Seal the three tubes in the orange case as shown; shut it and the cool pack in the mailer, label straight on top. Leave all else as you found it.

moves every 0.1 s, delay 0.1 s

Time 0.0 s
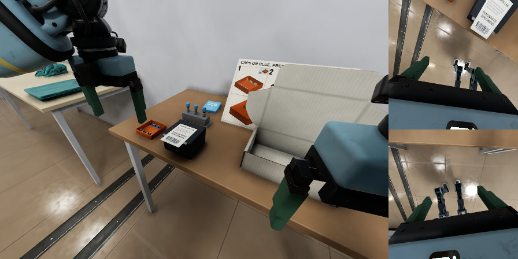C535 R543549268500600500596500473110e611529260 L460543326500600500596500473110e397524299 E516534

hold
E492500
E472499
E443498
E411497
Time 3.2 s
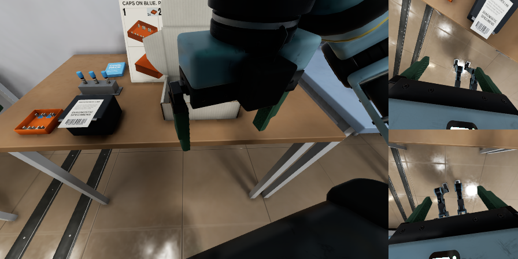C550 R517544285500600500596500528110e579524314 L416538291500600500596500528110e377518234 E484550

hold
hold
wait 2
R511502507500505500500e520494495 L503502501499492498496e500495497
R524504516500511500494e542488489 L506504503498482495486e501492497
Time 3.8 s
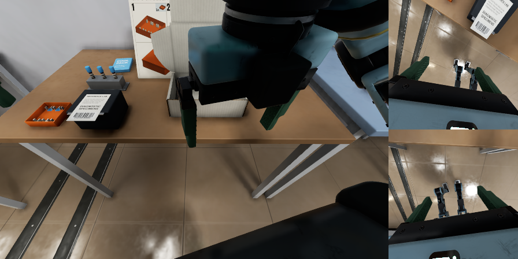C550 R520544287500600500597500523110e584523313 L417539292501600499595499531106e377517236 E485550

R538507524500517500500e561485480 L510505506497471492500e500498498
R547509530500521500489e569487471 L513507507495463489492e500502501
R551509533500523500500e563500470 L513508508493460488500e499503500
R551509534500524500496e553513473 L513507508493459489491
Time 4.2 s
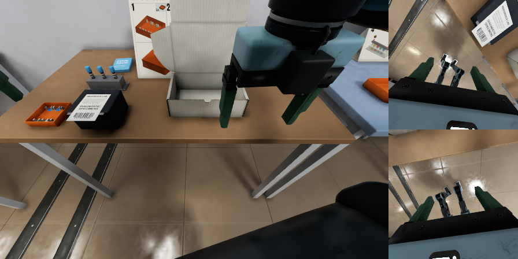C550 R536547297500600500600500498099e611520302 L421541295515599497572491569088e377517235 E485550

R550510534500524500500e543518475 L513506508491460490500
R550510534500524500496e538517474 L512506508489460489491
R551510534501523499500 L512506509488461489500
R551509533501523499495 L511505509486461489492
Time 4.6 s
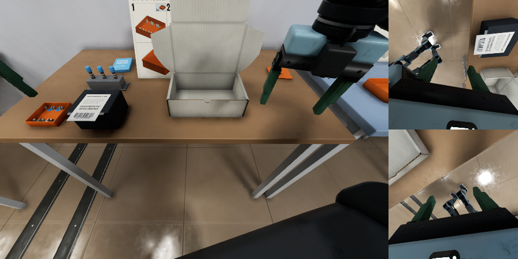C550 R558551312499600499592500462091e628527290 L427544299533594497517497599070e376519235 E485550

R551509534500524500500 L510505510485461489500
R551509535500524500496 L510505510484462490491
R551509534501524499500 L510504509482463489500e499500498
R551509534501524499496 L509504509481464489492
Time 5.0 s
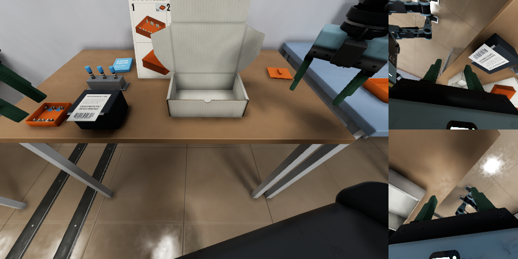C550 R581556327499600499573500431082e637533282 L432546303549587499461523589053e376520235 E485550

R551509534500524499500e505502492 L507503510480464489500
R551510535500523499496 L507503512479465489492
R551510535501523499500 L506503512478465488500
R551510535501524499495 L506503511477466488491
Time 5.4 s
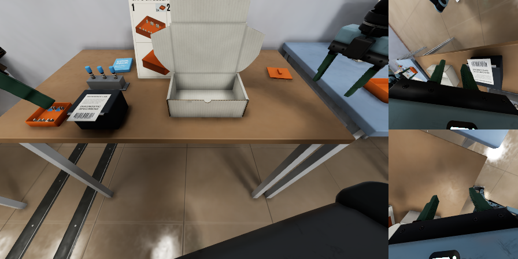C550 R607561344499600499539500408074e638534279 L435548308564576505428558538037e375522234 E485550

R550509536501524499500 L504502512475468488500
R549509536501523499496 L503503513475468487500
R545508533501521499500 L503503512476470488500e499500498
R540507529500520499500 L502503511476473488500e499500497
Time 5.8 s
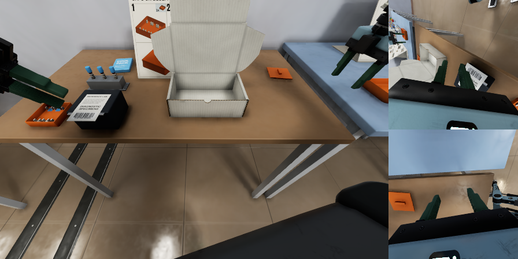C550 R629565358499600499505499400065e633534286 L437549314574566511437574477028e375523234 E485550

R532506523500516499500 L501502512475473487500e499502498
R521504518501511499500 L499503513473472486500e499501498
R510501511 L498503513473472486500
R502500505501501500503 L497504513472472485500
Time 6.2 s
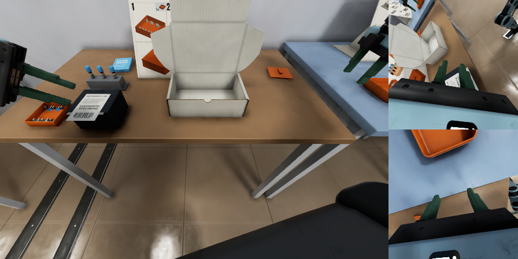C550 R640566366500600499487499401065e626531293 L437550319580556520472564429028e374523234 E485550

L496505514471473484500
R499500501500500499496 L495505514471474483500
R499500501 L495506514472475483500
L494506514473476484500
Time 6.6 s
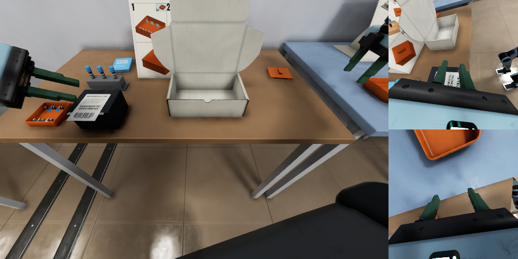C550 R640566366500600500487500401064e626531293 L435553325583546530519527406028e374525233 E485550

L495505511478481487500
L497503507486488491500e501495500
L499502504493494496500e501496500
L500500501498498499500
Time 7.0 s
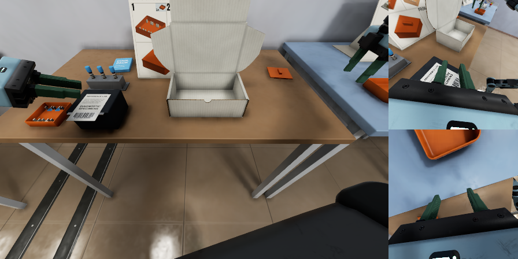C550 R640567366500600500487500401064e626531293 L433554329583542537541500409028e374524233 E485550

hold
hold
hold
B504502500
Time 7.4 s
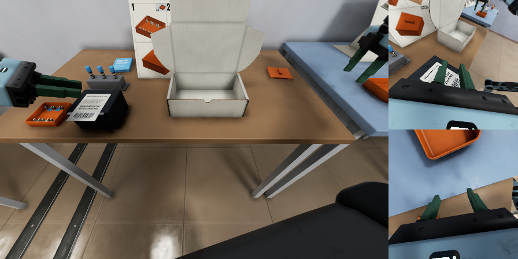C550 R640566366500600500487500401064e626531293 L433554329583542537541500409028e374524233 E485550

B513506500
B525512500
R498501502500500500500 B536518499
B545522499
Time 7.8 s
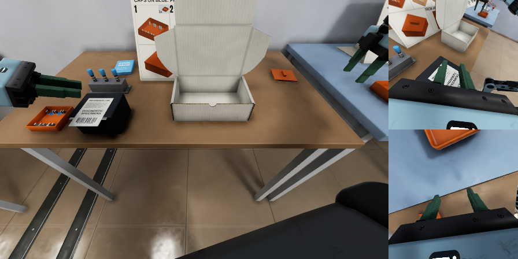C550 R640566366500600500487500401064e628532291 L433554329583542537541500409028e376524231 E485550

R499500501 B551524499
B554526499
B555527499
B553526499
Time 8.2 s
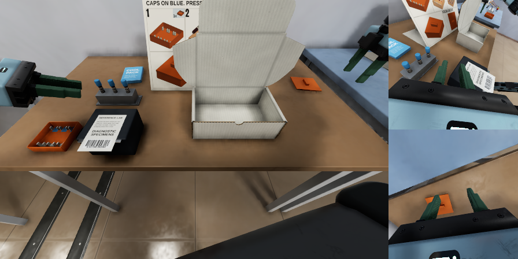C550 R640566366500600500487500401064e628531290 L433554329583542537541500409028e376524230 E485550

B549524499
B542521500
B533516500
B523511500
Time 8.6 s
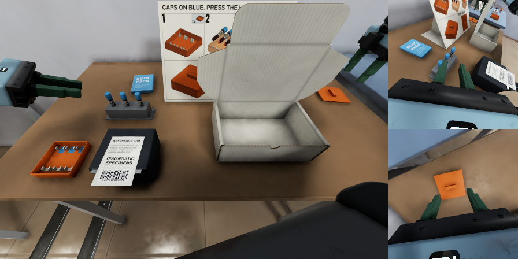C550 R640566366500600500487500401064e627531293 L433554329583542537541500409028e374524233 E485550

B512505499
hold
hold
hold
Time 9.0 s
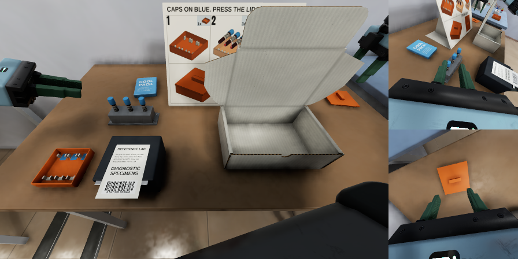C550 R640566366500600500487500401064e626531293 L433554329583542537541500409028e374524233 E485550

hold
hold
hold
hold
L498509501
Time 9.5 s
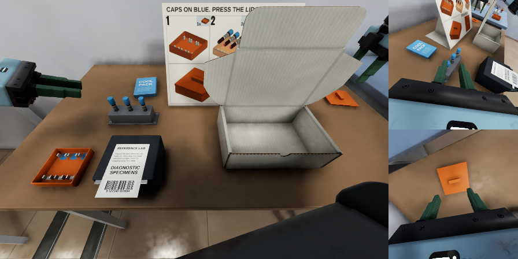C550 R640566366500600500487500401064e626531293 L433554329583542537541500409028e374524233 E485550

L496519503
L495528505
L495531505
L495526504
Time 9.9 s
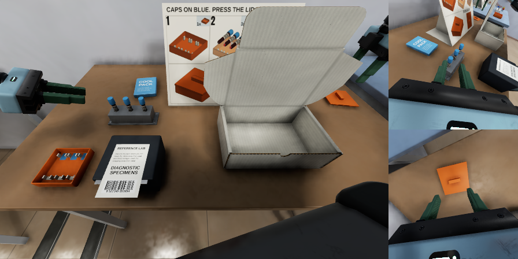C550 R640566366500600500487500401064e626531293 L431565331583542537541500409028e374529235 E485550

L497516502
L499507500
hold
hold
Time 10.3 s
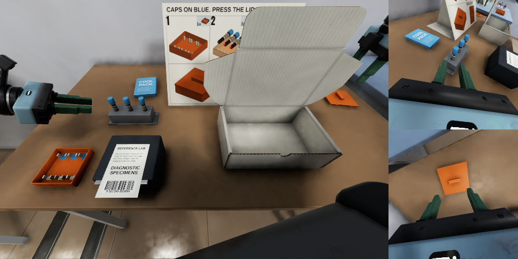C550 R640566366500600500487500401064e626531293 L430569331583542537541500409028e374532236 E485550

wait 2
L508504504
L517508508
L524511510
L525512511
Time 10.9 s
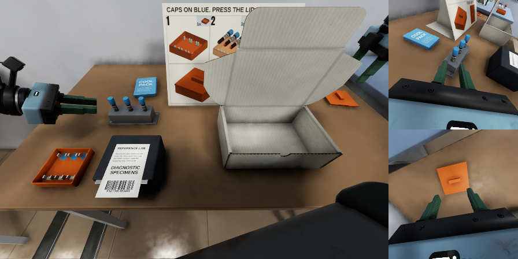C550 R640566366500600500487500401064e626531293 L437572334583542537541500409028e376533240 E485550

L520510509
L513506506500499500500
L506503502
hold
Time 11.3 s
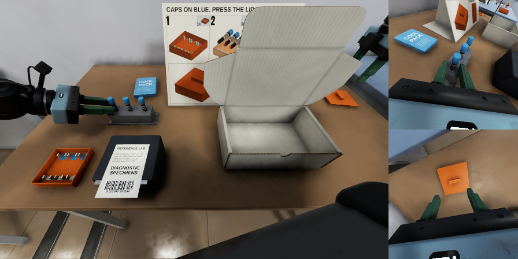C550 R640566366500600500487500401064e626531293 L443575337583542538541500409028e378534244 E485550

hold
L500500500500500500472
hold
hold
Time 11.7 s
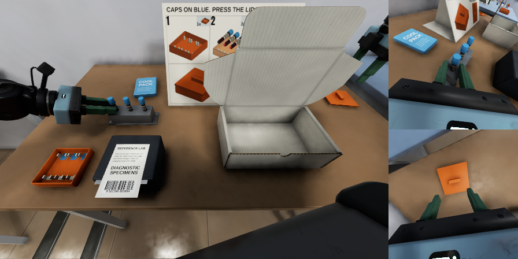C550 R640566366500600500487500401064e626531293 L443576337583542538541500409011e378534244 E485550

hold
hold
hold
L500488499
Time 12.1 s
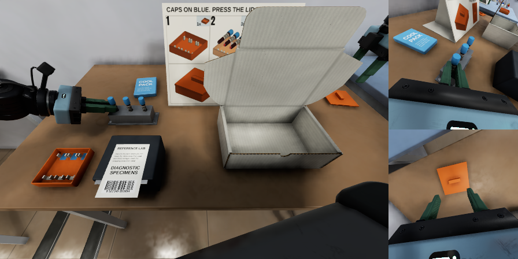C550 R640566366500600500487500401064e626531293 L443576337583542538541500409011e378534244 E485550

L500476499500501501500
L501473497504504503500
L502478495510509506500
L503487490518517510500e501494501
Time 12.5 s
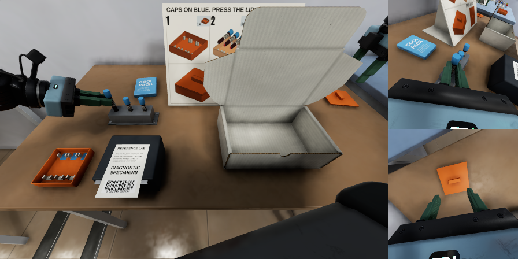C550 R640566366500600500487500401064e626531293 L443566336583543536537506407010e378529243 E485550

L503497487524523514500e501497502
L504503485527526515500
L504505484528527515500
L502506484528528515500
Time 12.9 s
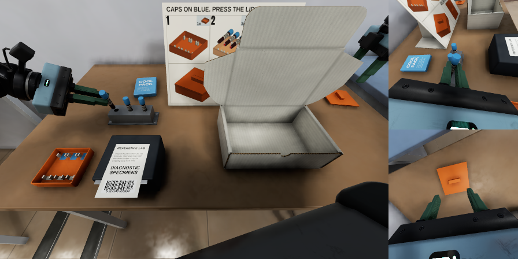C550 R640566366500600500487500401064e626531293 L445565330583550523499544410011e378529243 E485550

L501507484528529514500
L500508484527530513500
L499507485527531512500
L498507485526532510500e502501503
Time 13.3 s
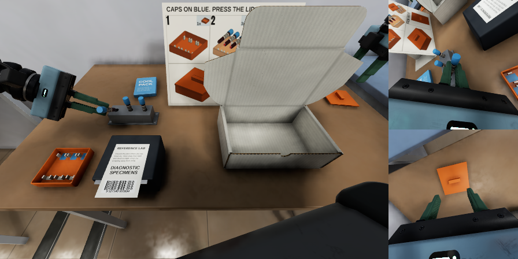C550 R640566366500600500487500401064e626531293 L445568322578561508448572454011e379531244 E485550

L497507485526533509500e502500503
L496507485525533508500
L495507485524534508500
L493507486524535507500
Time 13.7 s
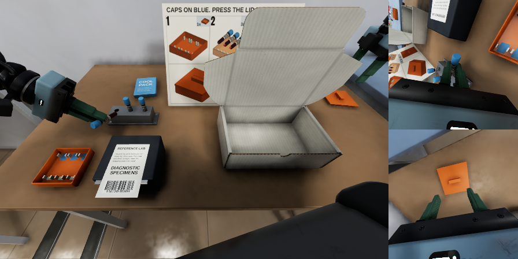C550 R640567366500600500487500401064e626532293 L444571316572569497431572508011e379532245 E485550

L492507486523536505500
L492507486521537504500
L491506486520537504500e502499503
L490505487519538503500e502499503
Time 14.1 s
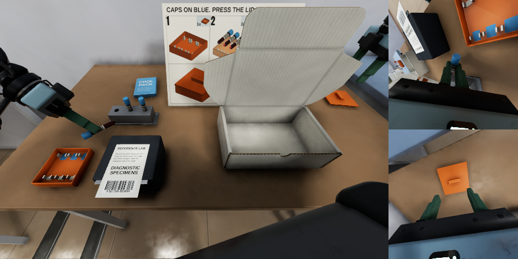C550 R640566366500600500487500401064e626532293 L440575309559579484452551571011e380533246 E485550

L489505487518539502500e502500503
L488505487516539501500
L487504488515540500500
L486504488513541499500
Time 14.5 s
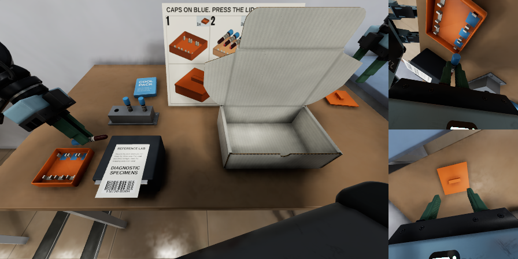C550 R640567366500600500487500401064e626532293 L435577304547585475496530595011e380534247 E485550

L485503489512541499500
L485502489510541498500e502499503
L484501489508542497500e502498503
L484500490507542497500e502495502
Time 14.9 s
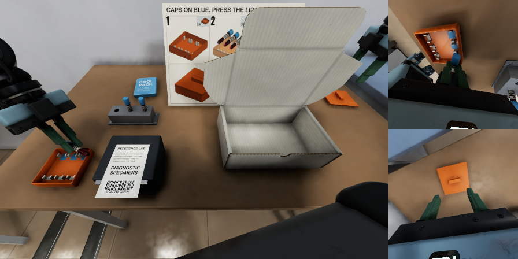C550 R640566366500600500487500401064e626532293 L428577299530589465555514582011e381534248 E485550

L484501491505542496500e502487500
L484500492503540496500e503479500
L485500493502536496500e503480501
L487499495501530496500e504482500
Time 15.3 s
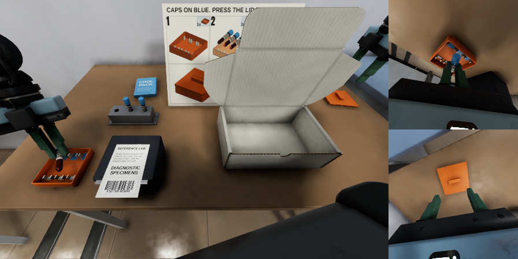C550 R640567366500600500487500401064e626532293 L420578295509591459596504529011e382528248 E485550

L490499496500524497500e502489499
L493500497500516498500e500495498
L496499498500509499500
L498500499500504500500
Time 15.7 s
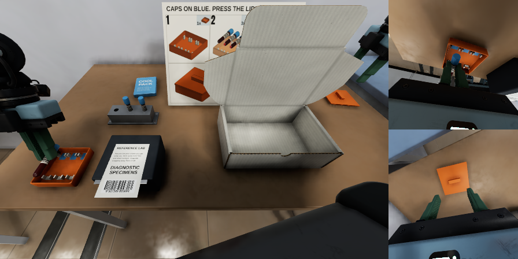C550 R640566366500600500487500401064e626531293 L417577293502590457600500504011e382524247 E485550

hold
hold
hold
hold
L501506501501501500500
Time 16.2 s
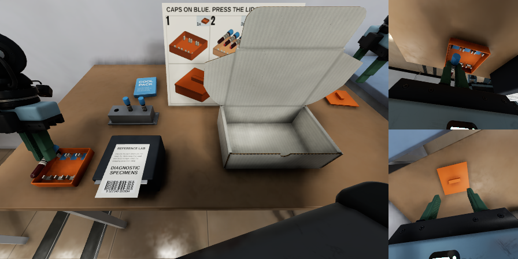C550 R640566366500600500487500401064e626531293 L417578293500590457600500502011e382524248 E485550

L502513502500502500500
L501513502500502500500
L500509501500501500515
L500505500500500500505
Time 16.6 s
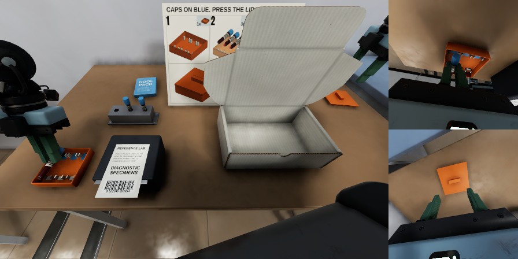C550 R640566366500600500487500401064e626531293 L417582294499591458600500499011e383526249 E485550

hold
hold
hold
hold
L500491500
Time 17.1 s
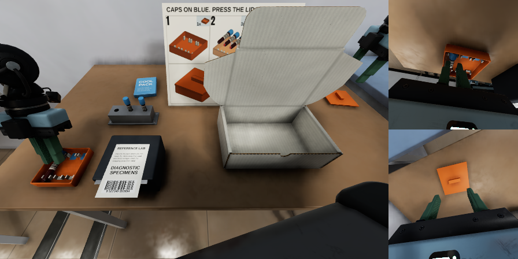C550 R640566366500600500487500401064e626531293 L417583294499590457600500500016e383527249 E485550

L501481500500499500500
L504477502500492501500
L507481504500482502500
L512490506500472503500e502492500
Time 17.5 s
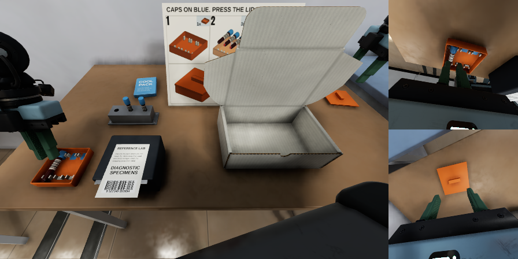C550 R640566366500600500487500401064e626531293 L419574295504591458599502513016e383524248 E485550

L515499507499463505505e501494499
L516503508498459505500e500497499
L516504509497459505500
L516504510495458504500
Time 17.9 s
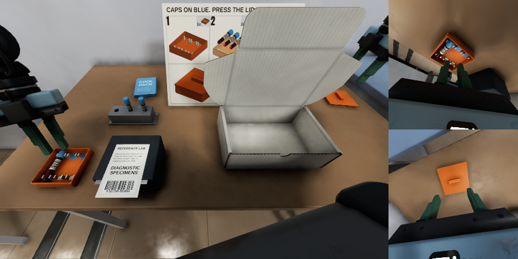C550 R640566366500600500487500401064e626531293 L425575298519591462579509560021e383522248 E485550

L516504509494458503500
L515503509492459503500e499498498
L515501510490459502500e499498498
L515500511488459501500e499500499
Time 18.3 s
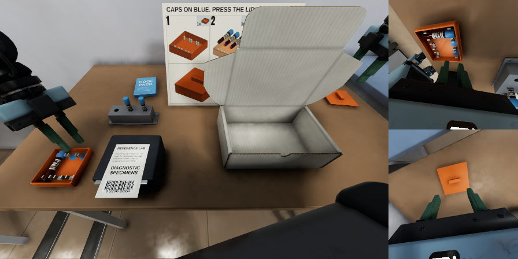C550 R640566366500600500487500401064e626531293 L433576303538588471520523595021e383522247 E485550

L513500511487460500505e499498498
L512501511485461500500e500498499
L512499512484461499500e499499498
L512498512483461498500e499499499
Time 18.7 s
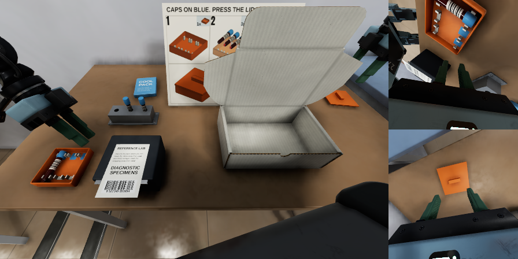C550 R640566366500600500487500401064e626531293 L438576307552583478470541586026e383521247 E485550

L510499511481462498500e499497497
L509499511480463497500
L508498512479464496504
L507497513478465494500
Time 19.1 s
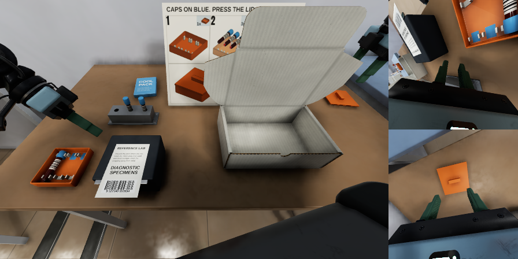C550 R640566366500600500487500401064e626531293 L443575312565575489434563541026e382520246 E485550

L506497513477465493500
L506497513475466493500e501495499
L505496513475467492500e499500499
L504496513474468491500e497505498
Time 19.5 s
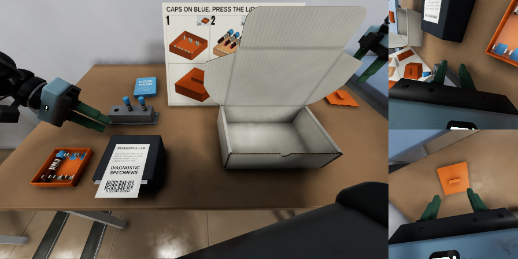C550 R640566366500600500487500401064e626531293 L445574318575566500435573479030e382520246 E485550

L503498513473469490503e498506500
L502497514473470489500e499500498
L501497514472471488500e498503498
L500496514472472487500e497506498
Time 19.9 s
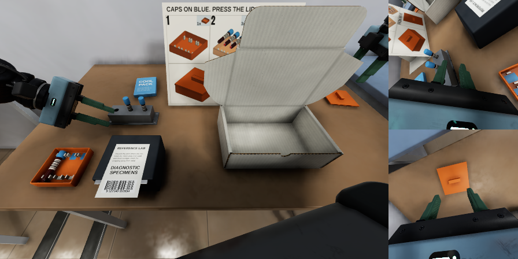C550 R640566366500600500487500401064e626531293 L446573324582556512470561427030e381522246 E485550

L498498513471473487503e497507498
L498498513473475487503e499502499
L498498512476477487496e499499498
L498498510480481489500e499499498
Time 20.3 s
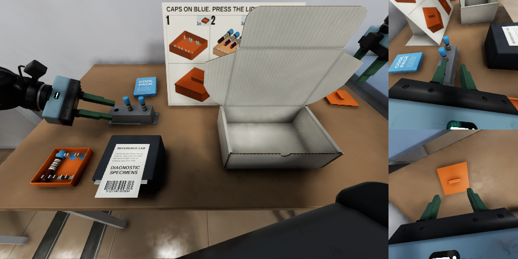C550 R640566366500600500487500401064e626531293 L446572330585547525514525404028e381523245 E485550

L497500507484486491500e497506498
L499499505489491494500e497507498
L499500503494494497500e499501499
hold
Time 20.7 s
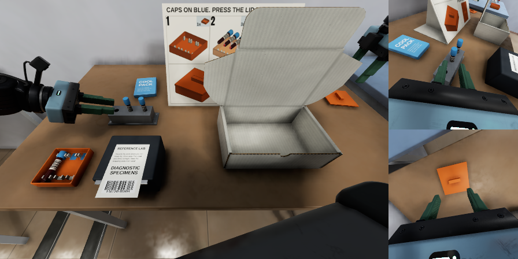C550 R640566366500600500487500401064e626531293 L445571333585543531534501406028e380525244 E485550

hold
L500500500500500500500
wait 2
L506502502
L512505505
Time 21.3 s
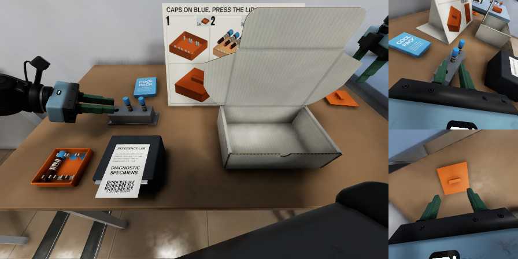C550 R640566366500600500487500401064e626532293 L446572334584543532536500407028e380525245 E485550

L518508506
L519509507
L515507506
L509504504
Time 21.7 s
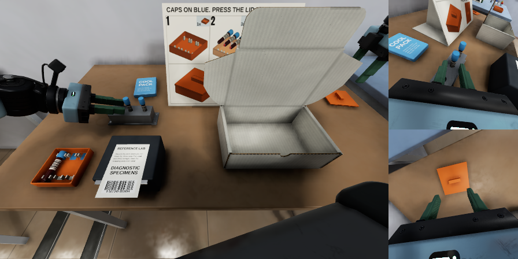C550 R640567366500600500487500401064e626532293 L453575336585543532535500406028e383526250 E485550

L504502502
hold
L500500500
L500499500500500500472
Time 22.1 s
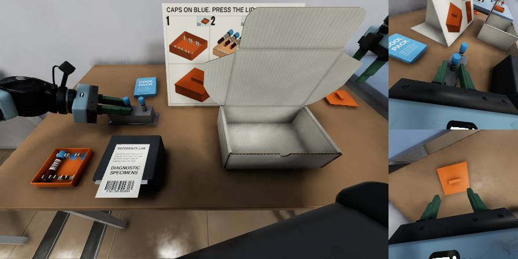C550 R640566366500600500487500401064e626532293 L454576337585543532536500407028e384527250 E485550

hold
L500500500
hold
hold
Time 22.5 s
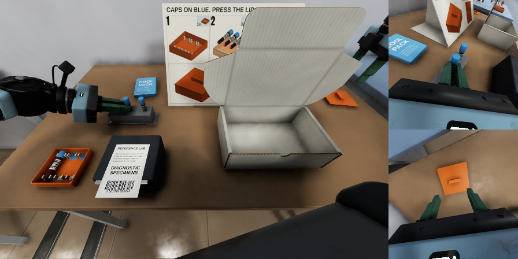C550 R640566366500600500487500401064e626532293 L454576337585543532536500407011e384527250 E485550

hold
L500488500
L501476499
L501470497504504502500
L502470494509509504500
